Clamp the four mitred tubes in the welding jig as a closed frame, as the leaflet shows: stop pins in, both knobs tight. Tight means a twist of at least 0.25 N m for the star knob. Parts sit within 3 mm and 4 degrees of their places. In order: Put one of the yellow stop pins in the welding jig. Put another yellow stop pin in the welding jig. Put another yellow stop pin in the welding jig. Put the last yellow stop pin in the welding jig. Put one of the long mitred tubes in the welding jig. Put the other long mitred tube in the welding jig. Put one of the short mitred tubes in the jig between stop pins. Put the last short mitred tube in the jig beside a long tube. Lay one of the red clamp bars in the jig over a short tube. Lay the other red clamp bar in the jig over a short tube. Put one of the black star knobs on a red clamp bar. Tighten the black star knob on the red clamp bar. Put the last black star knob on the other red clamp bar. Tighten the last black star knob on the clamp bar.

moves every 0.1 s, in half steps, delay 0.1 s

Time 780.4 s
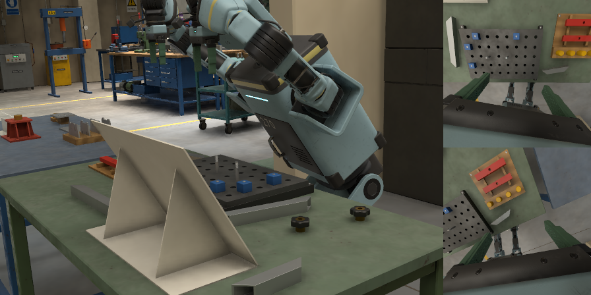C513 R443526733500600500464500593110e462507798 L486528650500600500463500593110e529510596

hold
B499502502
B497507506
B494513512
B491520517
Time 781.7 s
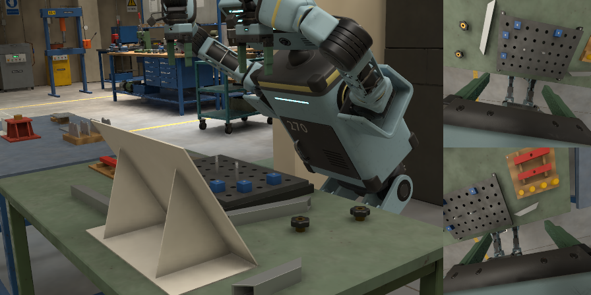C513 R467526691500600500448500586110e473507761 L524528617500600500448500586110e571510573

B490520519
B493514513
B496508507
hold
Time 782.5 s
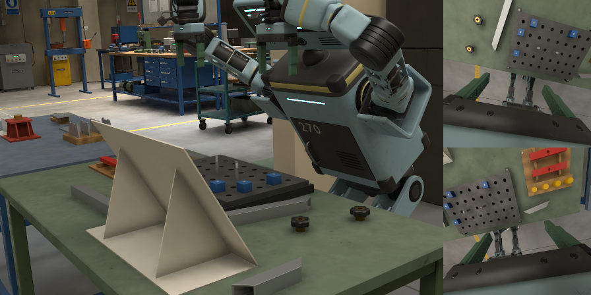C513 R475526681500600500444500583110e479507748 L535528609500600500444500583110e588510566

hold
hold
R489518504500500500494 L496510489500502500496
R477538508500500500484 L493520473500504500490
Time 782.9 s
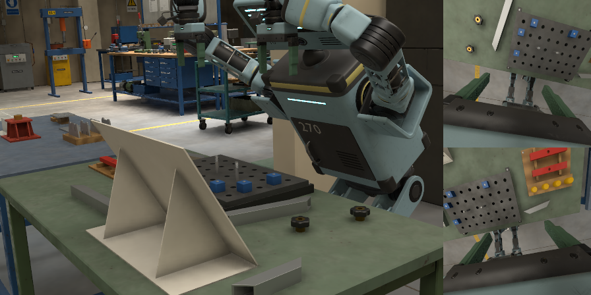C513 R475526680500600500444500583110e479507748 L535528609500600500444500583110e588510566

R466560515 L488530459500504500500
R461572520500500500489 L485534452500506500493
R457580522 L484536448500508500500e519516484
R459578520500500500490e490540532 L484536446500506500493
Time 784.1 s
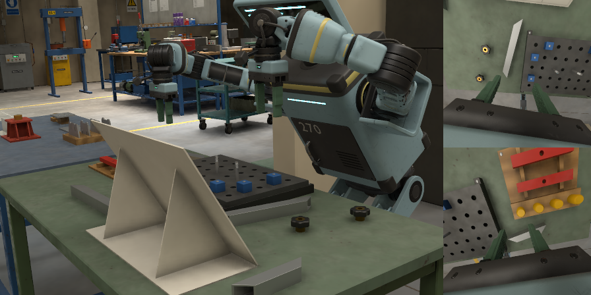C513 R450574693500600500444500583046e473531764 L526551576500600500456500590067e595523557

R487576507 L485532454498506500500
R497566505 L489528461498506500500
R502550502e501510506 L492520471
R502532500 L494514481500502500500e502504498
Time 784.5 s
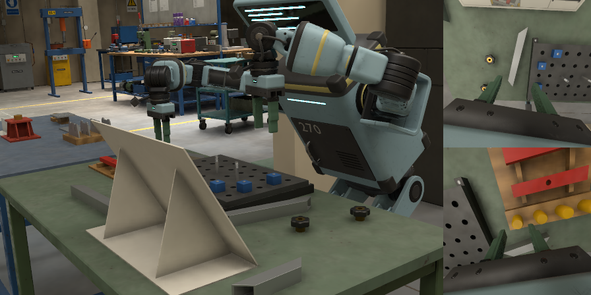C513 R447590694500600500444500583046e472539766 L523558567500600500461500592062e595528555

R500514500e501504504 L497506493
L498500498500500502503
L500502500500500500500
L500496500500500500497
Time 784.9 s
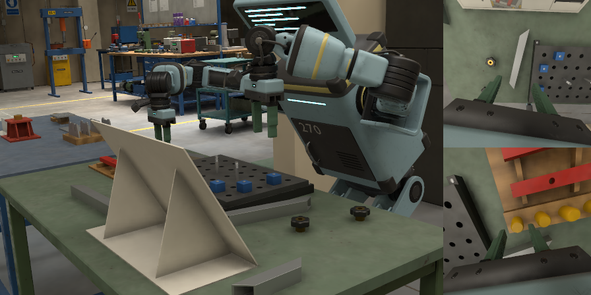C513 R447593694500600500444500583046e472539767 L522559565500600500461500592065e595529555

hold
hold
R500510500
R500520498
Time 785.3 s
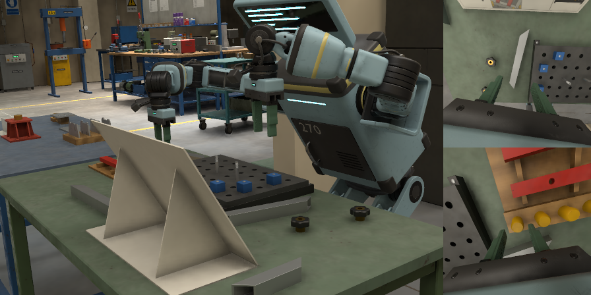C513 R447593694500600500444500583046e472539767 L522559565500600500461500592060e594529555

R500530500
R498536500
R498534500
R500528500
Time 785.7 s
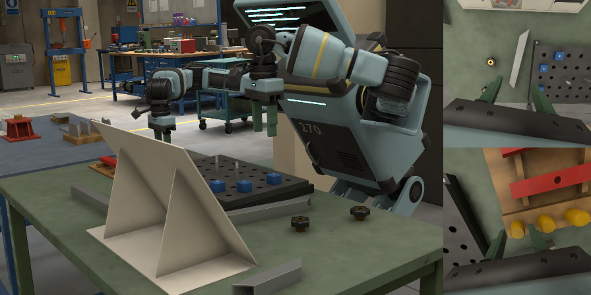C513 R447599694500600500444500583046e472542767 L522559565500600500461500592060e594529555

R500520500
R500514500
hold
hold
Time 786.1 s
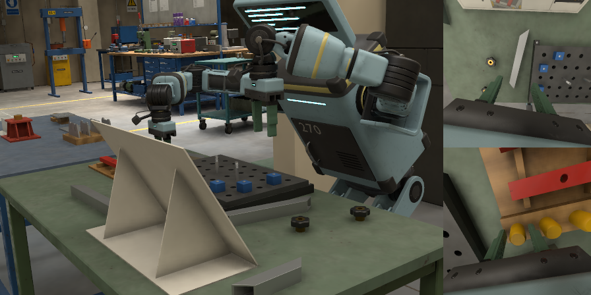C513 R447603694500600500444500583046e472543767 L522559565500600500461500592060e594529555

R500500500500498500460
R500500500500498500460
R500500500500500500460
hold
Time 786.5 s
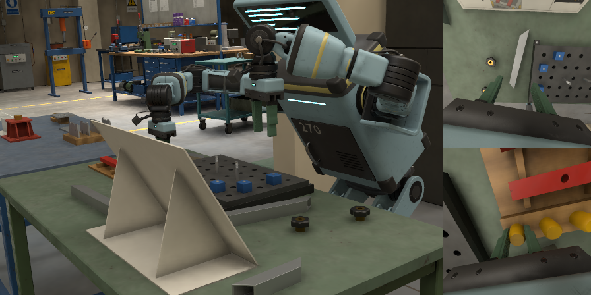C513 R447603694500600500443500582030e472544767 L522559565500600500461500592060e594529555

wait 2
R500490500
R502480500
R502474498
R500474498
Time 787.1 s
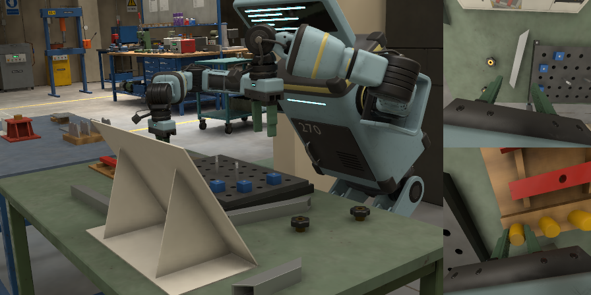C513 R447602694500600500443500582029e472543767 L522559565500600500461500592060e594529555

R500474498
R498474500
R498466500e502482500
R502454500
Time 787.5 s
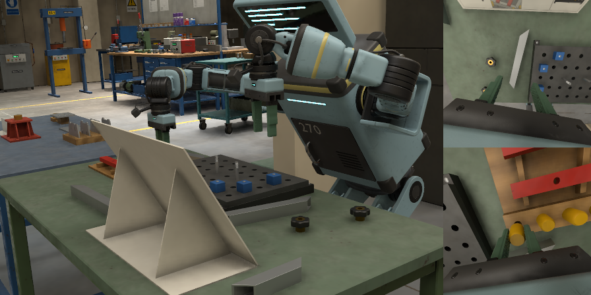C513 R447596694500600500443500582029e472541767 L522559565500600500461500592060e594529555

R509436492
R521432484 L502504500
R542446464
R564476449e494478469
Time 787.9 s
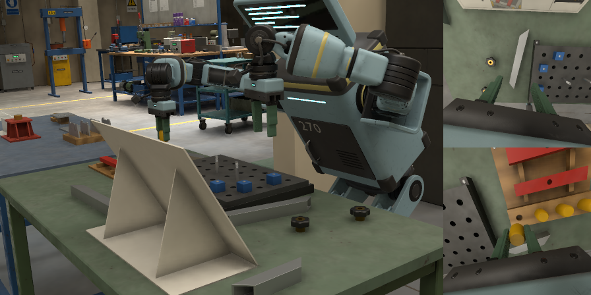C513 R449584692500600500444500583029e472537765 L522559565500600500461500592060e595528555

R569494444
R567498445
R567498443
R567498445e493482452
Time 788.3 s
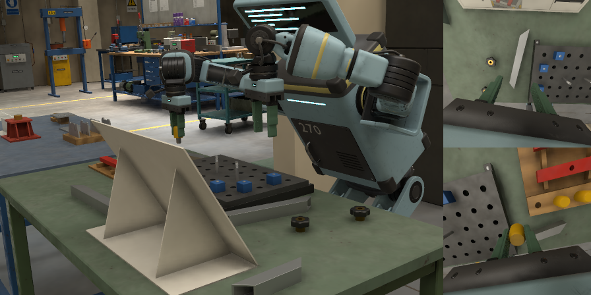C513 R463581681500600500443499582029e470533757 L522559565500600500461500592060e595529555

R567498445
R567496445
R569498442e496482438
R570502440
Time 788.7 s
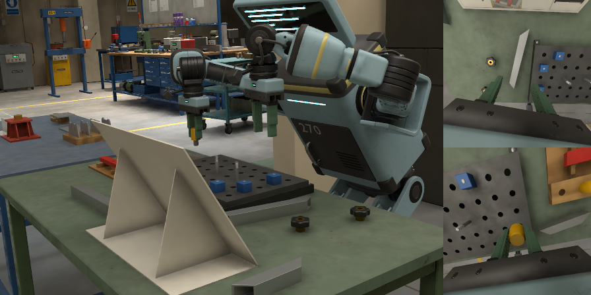C513 R478581669500600500443500582029e469529745 L522559565500600500461500592060e594529555

R569502442
R569500444e507484431
R569498444
R572498442
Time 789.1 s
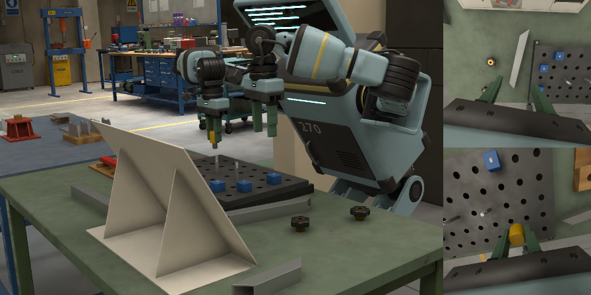C513 R493581656500600500443500582029e470526730 L522559565500600500461500592060e595529555

R570498442
R569500444e523486427
R567500443
R568498440
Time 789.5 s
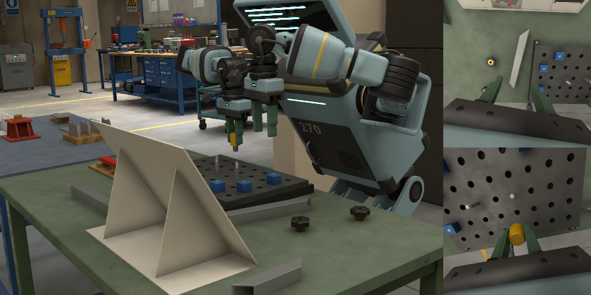C513 R508581644500600500443500582029e474523713 L522559565500600500461500592060e595529555

R569498442e535490428
R567498445
R563504445
R559514446
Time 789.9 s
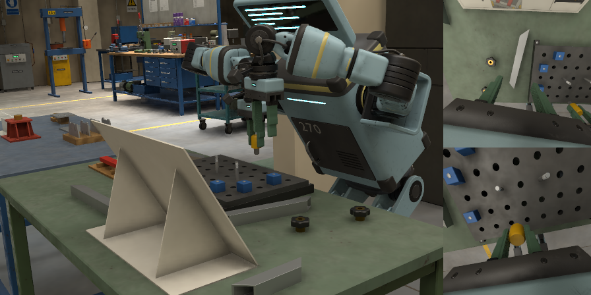C513 R523581631500600501443500582029e482521696 L522559565500600500461500592060e595529555

R544530455
R527542469e520516466
R513538481
R506526489
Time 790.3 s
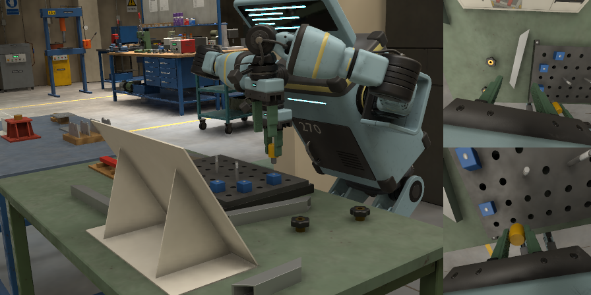C513 R533587622500600501443500582029e489524684 L522559565500600500461500592060e595529555

R503512495
hold
R500498500
hold
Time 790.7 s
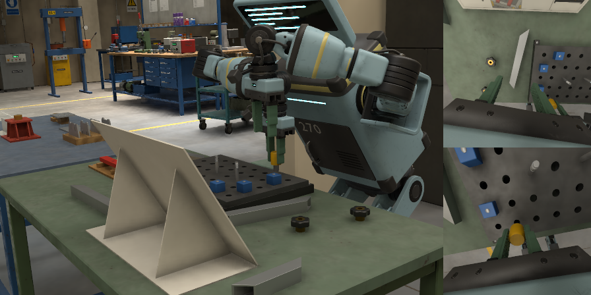C513 R534591620500600500443500582029e490526683 L522559565500600500461500592060e595529555

R500500500
R500506500
R502512500498500500500
R502512498
R500510498
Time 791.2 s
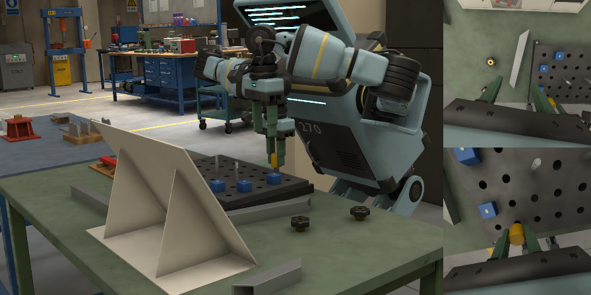C513 R534593620500600499443500582029e489527683 L522559565500600500461500592060e595529555

R500510500
R500512502
R500514500
R500514500
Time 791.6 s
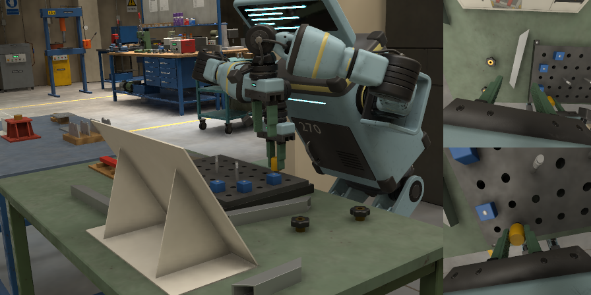C513 R534595620500600499443500582029e489528682 L522559565500600500461500592060e595529555

R502514498500500498500
R502512498
R502510498
R502510498
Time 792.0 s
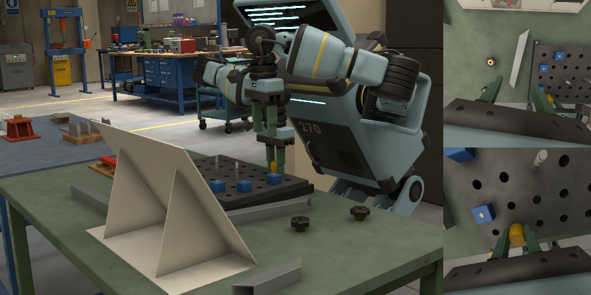C513 R534598620500600500444500583029e489530682 L522559565500600500461500592060e595529555

R502508498
hold
hold
R502500498
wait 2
R502502498
R502506500
R502508500
R502510500
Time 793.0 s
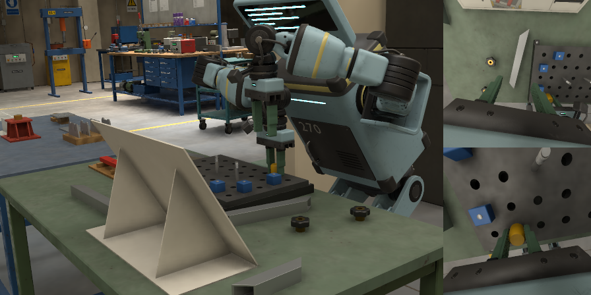C513 R534600620500600500444500583029e489531681 L522559565500600500461500592060e595529555

hold
hold
R502506500
R502502498
R502498498
R502496500
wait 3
R502498498500500500517
hold
hold
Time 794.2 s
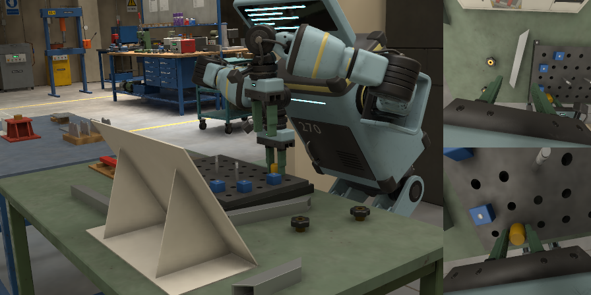C513 R534600620500600500444500583042e489531681 L522559565500600500461500592060e595529555

hold
hold
hold
R500480502e501484506
R498456502
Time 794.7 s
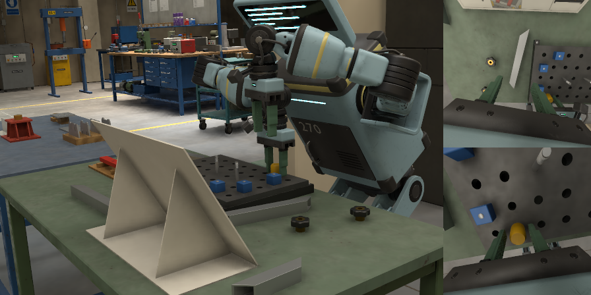C513 R534599620500600500444500583046e489531681 L522559565500600500461500592060e595529555

R495434505
R486426513
R465444531e478470543
R444472547
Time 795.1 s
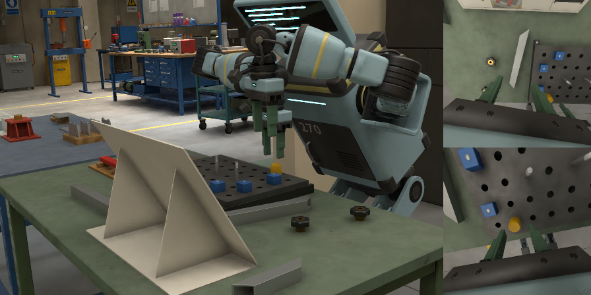C513 R532585622500600499444501583046e489524685 L522559565500600500461500592060e595529555

R433492557
R432500560
R432500560e461502576
R434500559
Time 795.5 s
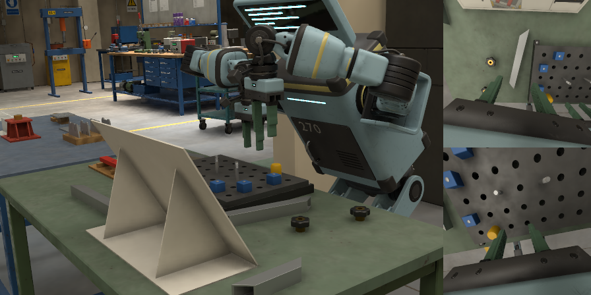C513 R519583633500600499444501583046e479523699 L522559565500600500461500592060e595528555

R434500561
R437500563
R437502563e477506582
R436502561
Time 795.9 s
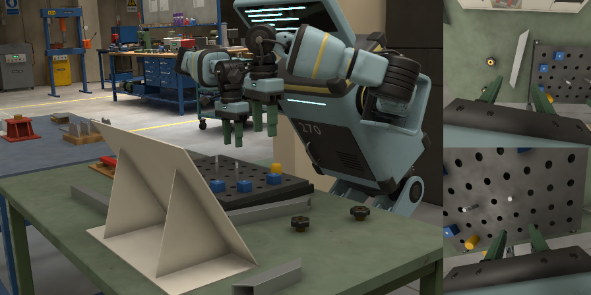C513 R503583648500600499444501583046e472525716 L522559565500600500461500592060e595529555

R434500561
R432502562
R432502560e496512576
R434502561
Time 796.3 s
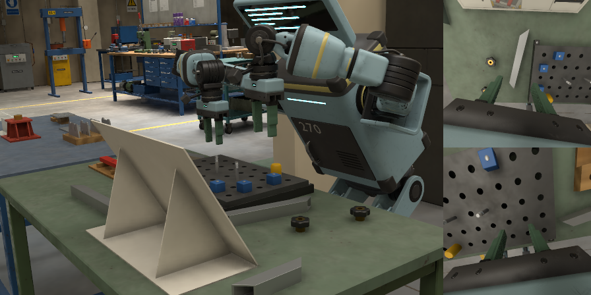C513 R488584661500600499444501583046e469528734 L522559565500600500461500592060e595529555

R436500561
R436500561
R434502561e508514566
R432502562
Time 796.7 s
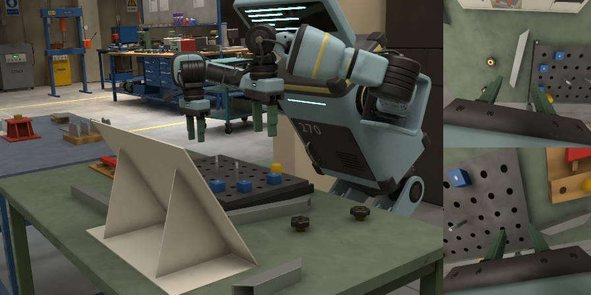C513 R476584672500600499444501583046e469531750 L522559565500600500461500592060e595529555

R432500562
R433498564
R432500562e515508548
R432504562
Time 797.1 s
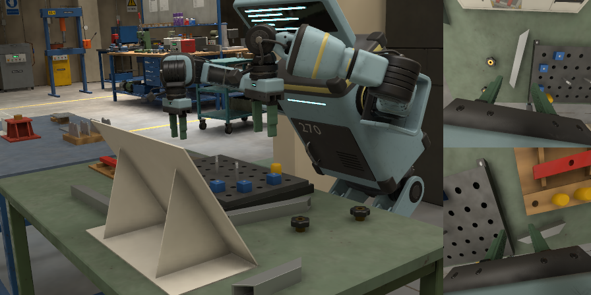C513 R459584688500600499443501583046e471535763 L522559565500600500461500592060e595529555

R434504561
R434504559
R435512557
R445524551
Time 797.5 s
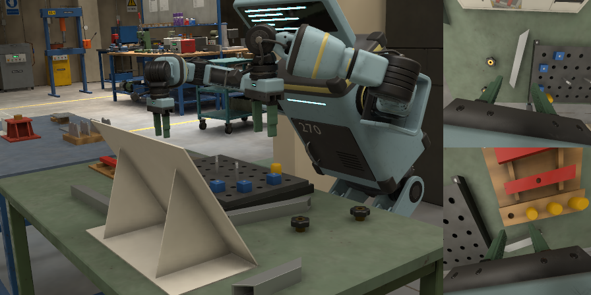C513 R445585701500600499444501583046e474538771 L522559565500600500461500592060e595529555

R465540531
R486552511e501510506
R496548503
R500536500
